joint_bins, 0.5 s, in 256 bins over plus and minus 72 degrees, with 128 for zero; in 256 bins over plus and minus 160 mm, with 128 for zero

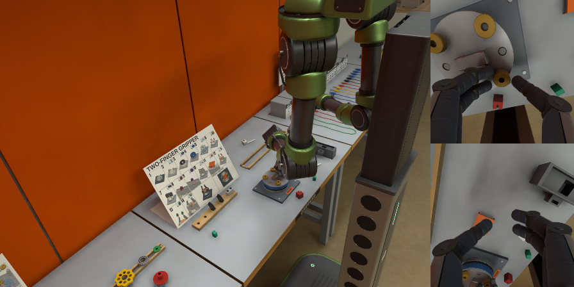R joints 32 -18 102 38 -68 108, 362 -320 921, 0 0 -100, -86 -51 0, 27, tips 0 -23 146, 12 21 146, -12 22 146. L joints -45 -2 81 39 -67 102, 303 -90 881, -1 2 -100, -36 -93 -2, 26, tips 0 22 145, 12 -21 146, -12 -21 146. Torso joints 844. Base. Camera -292 983 1883, 57 -60 -56, -76 -64 -10

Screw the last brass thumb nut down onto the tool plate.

128 128 128 128 128 128 54 128 128 128 128 128 128 128 128 128 126 127 129 123 138 144 53 128 128 128 128 128 128 128 128 128 128 128 128 128
